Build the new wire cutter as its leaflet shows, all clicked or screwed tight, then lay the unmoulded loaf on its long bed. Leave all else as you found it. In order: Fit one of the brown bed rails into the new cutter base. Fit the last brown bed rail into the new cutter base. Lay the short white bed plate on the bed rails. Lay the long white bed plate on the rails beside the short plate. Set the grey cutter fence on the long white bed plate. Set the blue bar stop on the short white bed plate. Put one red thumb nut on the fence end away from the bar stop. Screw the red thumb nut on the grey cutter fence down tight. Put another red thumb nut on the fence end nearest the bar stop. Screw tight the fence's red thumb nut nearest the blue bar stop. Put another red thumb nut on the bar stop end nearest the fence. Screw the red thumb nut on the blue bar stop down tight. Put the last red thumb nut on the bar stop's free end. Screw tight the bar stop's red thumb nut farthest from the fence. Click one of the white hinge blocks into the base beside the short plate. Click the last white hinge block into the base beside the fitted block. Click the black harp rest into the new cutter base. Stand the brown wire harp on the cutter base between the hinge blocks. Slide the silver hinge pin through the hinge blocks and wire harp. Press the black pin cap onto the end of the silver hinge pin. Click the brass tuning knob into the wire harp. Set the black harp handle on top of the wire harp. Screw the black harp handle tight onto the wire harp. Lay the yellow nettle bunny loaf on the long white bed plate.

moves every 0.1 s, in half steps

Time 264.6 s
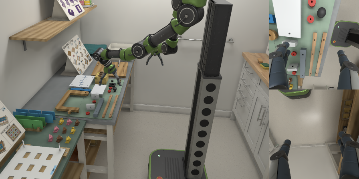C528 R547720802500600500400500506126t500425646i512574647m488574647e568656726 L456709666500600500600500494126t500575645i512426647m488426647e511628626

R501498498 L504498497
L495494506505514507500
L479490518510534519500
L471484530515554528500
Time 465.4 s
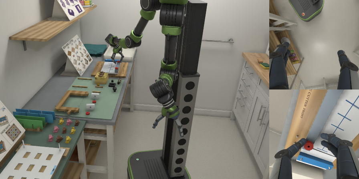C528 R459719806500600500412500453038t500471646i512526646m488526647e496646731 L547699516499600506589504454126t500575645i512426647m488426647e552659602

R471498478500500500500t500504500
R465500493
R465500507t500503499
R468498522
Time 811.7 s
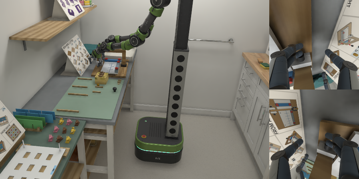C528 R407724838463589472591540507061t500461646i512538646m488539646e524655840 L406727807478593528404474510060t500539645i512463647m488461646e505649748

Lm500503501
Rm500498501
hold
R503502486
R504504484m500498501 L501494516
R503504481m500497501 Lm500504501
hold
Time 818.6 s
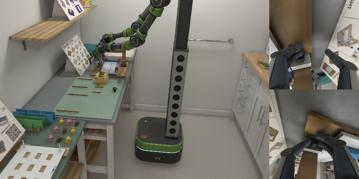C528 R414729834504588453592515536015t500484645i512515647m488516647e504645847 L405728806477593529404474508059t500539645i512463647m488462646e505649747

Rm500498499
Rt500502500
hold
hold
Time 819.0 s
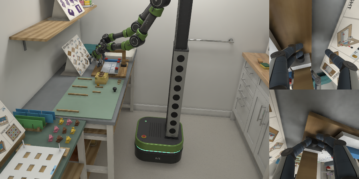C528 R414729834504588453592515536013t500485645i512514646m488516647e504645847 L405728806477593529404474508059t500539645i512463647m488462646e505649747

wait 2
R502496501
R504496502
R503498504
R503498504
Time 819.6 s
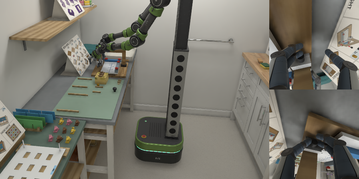C528 R414729835504588453592515536013t500485645i512514646m488515647e504645848 L405728806477593529404474508059t500539645i512463647m488462646e505649747

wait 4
Rm500499500
Rt500499500i500501500m500501500
Rt500497500i500503500m500502500
Rt500496500i500504500m500504500
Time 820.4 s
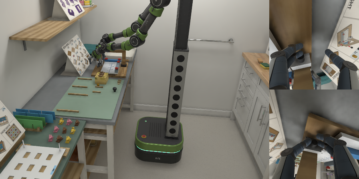C528 R414729835504588453592515536015t500484645i512514646m488516647e504645848 L405728806477593529404474508059t500539645i512463647m488462646e505649747

Rt500495500i500505500m500505500
R503498499t500496500i500505500
Rm500502500
hold
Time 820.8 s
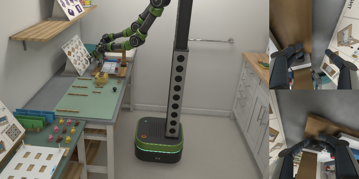C528 R414729835504588453592515536025t500478645i512520646m488521647e504644848 L405728806477593529404474508059t500539645i512463647m488462646e505649747

hold
R503496511 L502472488
R503492524 L504446479
R503474533 L507414474500498500500
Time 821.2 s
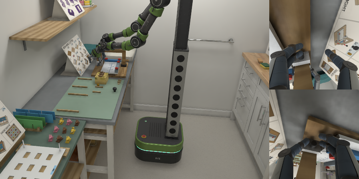C528 R414729838504588453592515536025t500478645i512521646m488521647e504644849 L405722804477593529404473508059t500539645i512463647m488462646e507650746

R505452534t500497500i500503500m500503500 L514396473498496499500
R505422525 L527378465499488497500
R504396513 L544370451498480495500
R504376505 L562374428496470491500
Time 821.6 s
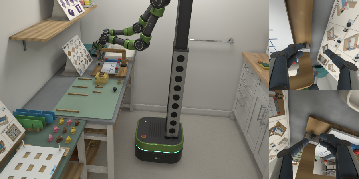C528 R414716842504588453592515536031t500475645i512523646m488523647e508647849 L410703798476593527403475501059t500539645i512463647m488462646e515654741

R503366499 L575386413495462488500
R504362497 L584402399496456487500
R502362496 L589416393496452487500
R504372497 L595428387496448487500
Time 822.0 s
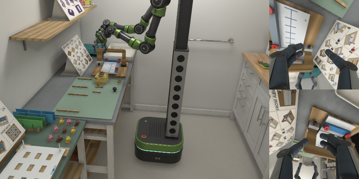C528 R415693842504588453592515536031t500475645i512524646m488524647e511649848 L423686781477596519404482477059t500539645i512463647m488462646e525658735

R503386499 L598438384496444487500
R503412499 L602446382497442485500
R503438499 L603454380497442485500
R502466496 L604462378497440485500
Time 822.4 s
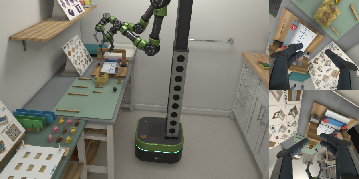C528 R415679842504588453592515536031t500475645i512524646m488524647e510648849 L440677761480597510415488448059t500539645i512463647m488462646e535660729

R501484498 L605468376498440486500
L606474375498438486500
L604478374500438487500
R503498499 L604484374500436487500
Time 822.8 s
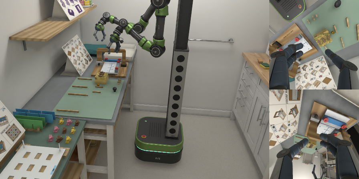C528 R415678842504588453592515536031t500475645i512524646m488524647e510648849 L457673740485599505438494422059t500539645i512463647m488462646e545661724

L607488373500436487500
L607492373500434487500
L607498373502434488500
L607502373502434488500
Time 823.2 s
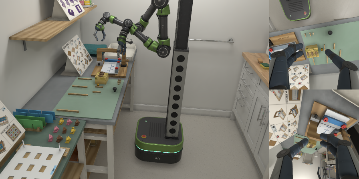C528 R415678842504588453592515536031t500475645i512524646m488524647e510648849 L474671719491600502470499404059t500539645i512463647m488462646e557660722

L607506373502434488500
L607512373501434489500
L607516373503432490500
L607522373503432490500
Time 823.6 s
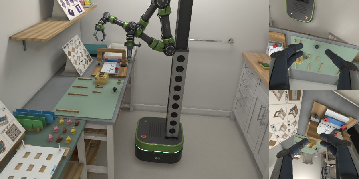C528 R415678842504588453592515536031t500475645i512524646m488524647e509648849 L491673698496600502508503400059t500539645i512463647m488462646e566658728

L606528375503432490500
L604538374502434492500
L603546375502434492500
L601558379502436492500
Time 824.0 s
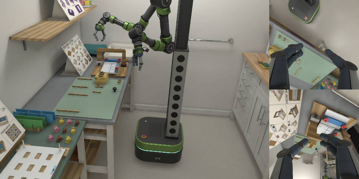C528 R415678842504588453592515536031t500475645i512524646m488524647e509648849 L508679677499600505545505411059t500539645i512463647m488462646e564657739

L597570383502438492500
L584584399501446494500
L568590421500458496500
L545582449499474497500
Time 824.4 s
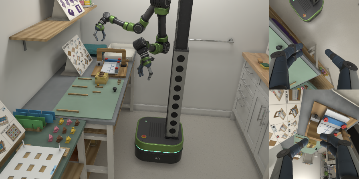C528 R415678842504588453592515536031t500475645i512524646m488524647e509648849 L521692661500600507569505428059t500539645i512463647m488462646e555659740

L526566471499486497500
L512542486
L505520494498496499500
hold
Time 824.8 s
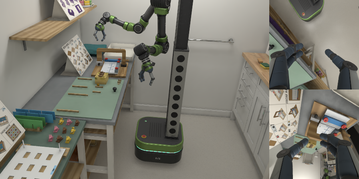C528 R415678842504588453592515536031t500475645i512524646m488524647e509648849 L523699659501600506572504431059t500539645i512463647m488462646e553659740

L503502499
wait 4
L502500501
hold
hold
B500502500
